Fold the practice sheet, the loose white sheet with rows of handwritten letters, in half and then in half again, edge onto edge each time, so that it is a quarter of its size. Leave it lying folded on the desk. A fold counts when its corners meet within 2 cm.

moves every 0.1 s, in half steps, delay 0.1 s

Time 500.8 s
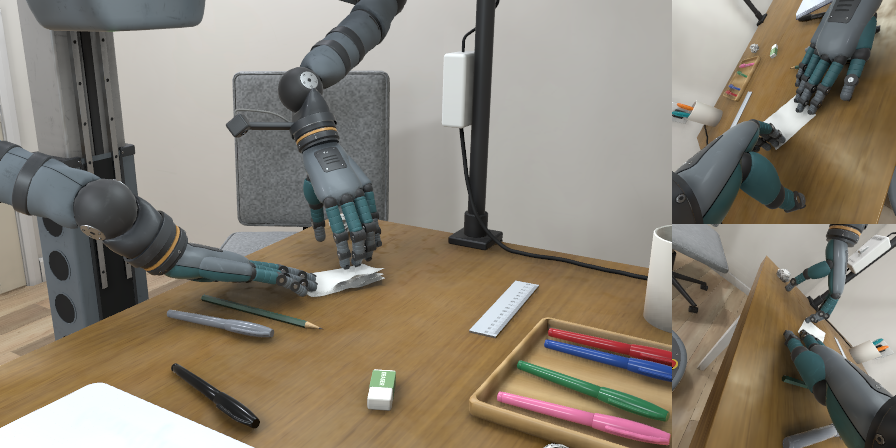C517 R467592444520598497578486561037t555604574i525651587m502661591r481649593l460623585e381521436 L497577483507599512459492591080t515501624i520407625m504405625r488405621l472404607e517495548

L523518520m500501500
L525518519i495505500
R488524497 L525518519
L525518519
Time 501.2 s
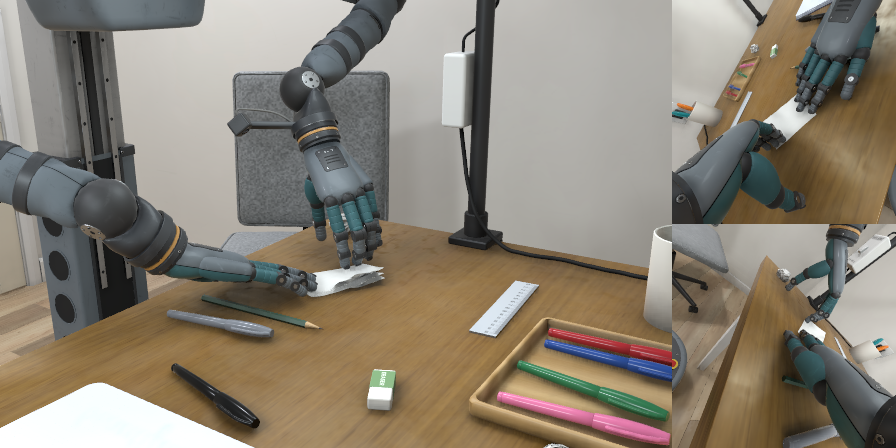C517 R467592444520598497578486561037t555604574i525651587m502661591r481649593l460623585e381521436 L497577483507599512459492591080t515501624i521406626m504406625r488405621l472404607e517495549

L525518519
L527518520
hold
L522516518
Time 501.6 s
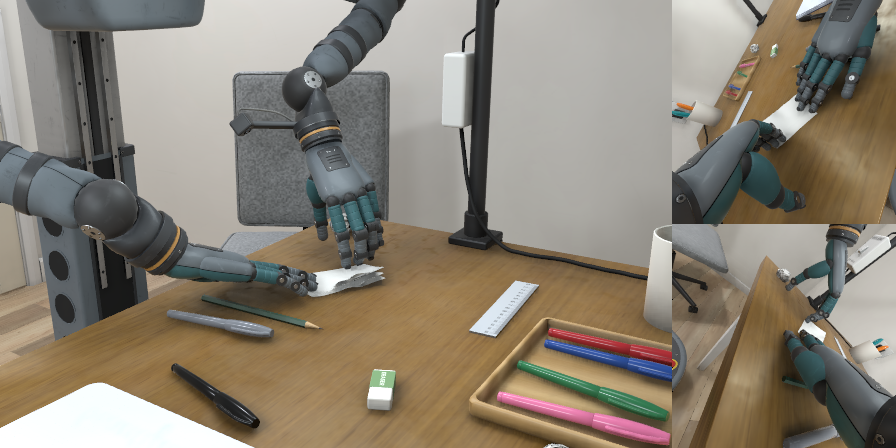C517 R467592444520598497578486561037t555604574i525651587m502661591r481649593l460623585e381521436 L498577484507599512459492591080t515501624i521406625m504406625r488405621l472404607e517494550

L522518518
L524518518i493505501
L519516517m500499500
L519518517
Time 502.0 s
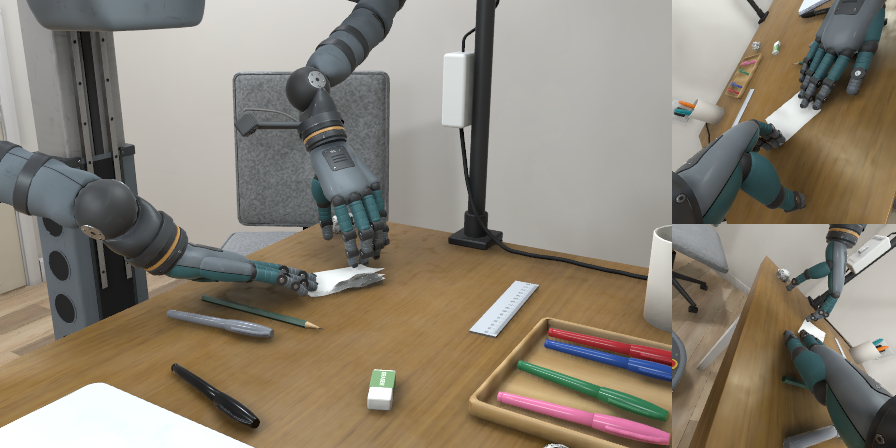C517 R467592444520598497578486561037t555604574i525651587m502661591r481649593l460623585e381521436 L499577484507599512459492591080t515501624i520407625m504406625r488405621l472404607e518494550

L519518517i495504500
L522518518i496504500
L524516518
L524516518i496504500
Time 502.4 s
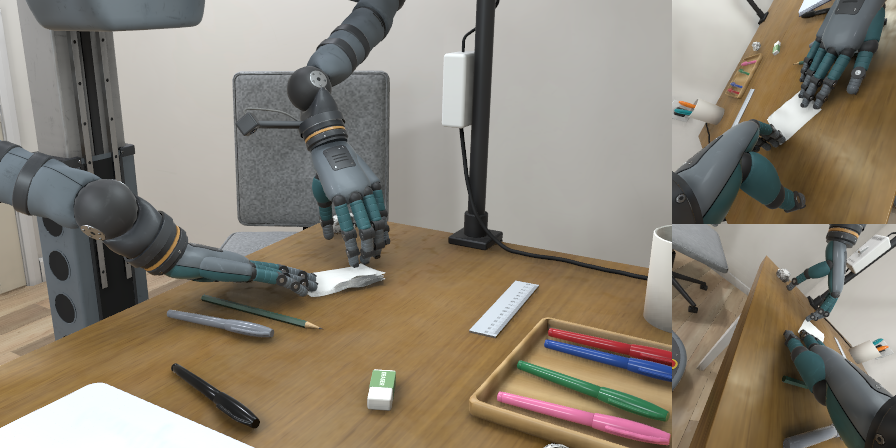C517 R467592444520598497578486561037t555604574i525651587m502661591r481649593l460623585e381521436 L499577485507599512459492591080t515501624i520406626m504405625r488405621l472404607e518494551

L524518518i495503500
L525518519
Li494503500
Li493503500
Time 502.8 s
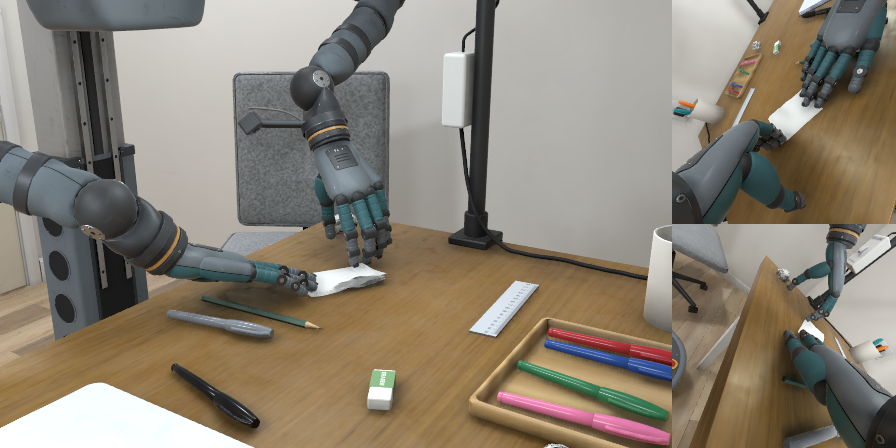C517 R467592444520598497578486561037t555604574i525651587m502661591r481649593l460623585e381521436 L500577485507599512459492591080t515501624i522406626m504405625r488405621l472404607e518493552

hold
Li492504499
hold
L521516517i491504500
hold
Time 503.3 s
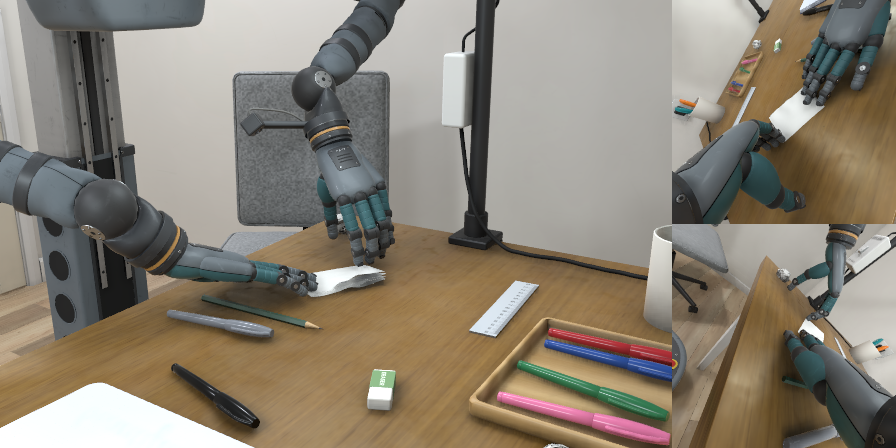C517 R467592444520598497578486561037t555604574i525651587m502661591r481649593l460623585e381521436 L501577485507599513459491591081t515501624i520406625m504405625r488405621l472404607e518493552

Li494504501
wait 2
L511510508i495504500
L504504503
L500496500
